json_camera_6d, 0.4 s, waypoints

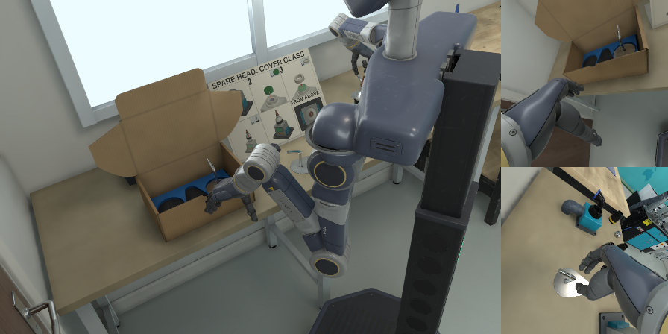R 451 -388 1788, 4 79 62, 98 -14 11, 25, tips 15 26 124, 24 66 125, 6 67 125, -10 40 66, -22 39 59. L -41 116 1165, 11 78 62, 85 24 -46, 96, tips 15 12 123, 21 -106 124, 4 -106 125, -13 -107 122, -28 -104 102. Base. Camera 1807, -11 -78 -62
{"right": {"position": [0.451, -0.388, 1.788], "rotation": [-0.174, -0.602, 0.779, 0.984, -0.140, 0.112], "gripper": 0.025, "thumb": [0.015, 0.026, 0.124], "index": [0.024, 0.066, 0.125], "middle": [0.006, 0.067, 0.125], "ring": [-0.010, 0.040, 0.066], "little": [-0.022, 0.039, 0.059]}, "left": {"position": [-0.041, 0.116, 1.165], "rotation": [0.508, -0.579, 0.638, 0.854, 0.245, -0.459], "gripper": 0.096, "thumb": [0.015, 0.012, 0.123], "index": [0.021, -0.106, 0.124], "middle": [0.004, -0.106, 0.125], "ring": [-0.013, -0.107, 0.122], "little": [-0.028, -0.104, 0.102]}, "base": [0.000, 0.000, 0.000]}

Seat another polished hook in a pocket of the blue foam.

{"right": {"position": [0.458, -0.349, 1.819], "rotation": [-0.196, -0.593, 0.781, 0.980, -0.153, 0.130], "gripper": 0.025, "thumb": [0.015, 0.027, 0.124], "index": [0.024, 0.066, 0.125], "middle": [0.007, 0.067, 0.125], "ring": [-0.010, 0.040, 0.065], "little": [-0.021, 0.039, 0.059]}, "left": {"position": [-0.041, 0.116, 1.166], "rotation": [0.508, -0.579, 0.637, 0.854, 0.245, -0.459], "gripper": 0.096, "thumb": [0.015, 0.012, 0.123], "index": [0.021, -0.106, 0.124], "middle": [0.004, -0.106, 0.125], "ring": [-0.013, -0.107, 0.122], "little": [-0.028, -0.104, 0.102]}, "base": [0.000, 0.000, 0.000]}
